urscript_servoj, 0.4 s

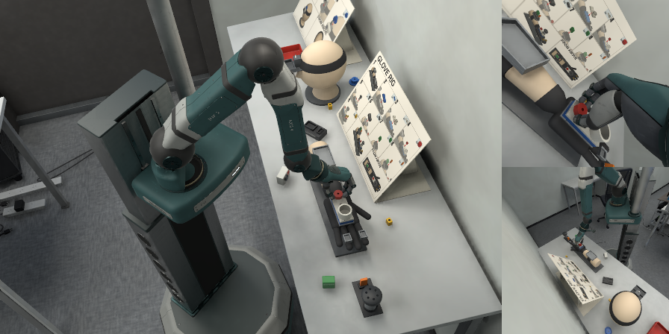R joints -45 42 135 -34 -12, 359 307 130, 11 -7 -99, 58 81 0, 23, tips 14 28 125, 24 68 125, 7 64 125. Torso joints 758. Base. Camera 834 -439 1383, -47 42 -78, 77 63 -13
servoj([-0.7817, 0.7309, 2.3480, -0.5975, -0.2114])
rq_move(194)
set_thumb([0.014, 0.028, 0.125])
set_index([0.024, 0.068, 0.125])
set_middle([0.007, 0.064, 0.125])
set_torso([0.758])
set_base([0.000, 0.000, 0.0000])

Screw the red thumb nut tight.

servoj([-0.7287, 0.7544, 2.3659, -0.6555, 0.3451])
rq_move(249)
set_thumb([0.018, 0.057, 0.113])
set_index([0.022, 0.054, 0.121])
set_middle([0.005, 0.050, 0.119])
